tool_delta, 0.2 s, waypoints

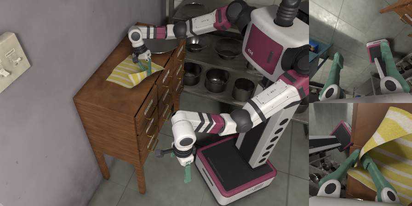R -62 883 1016, 25 93 -27, -82 35 45, 2. L 75 882 474, 0 100 0, -38 0 92, 100. Camera 1818, -2 74 67, 100 3 0

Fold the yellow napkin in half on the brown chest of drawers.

R500500500499500500498 L500500500
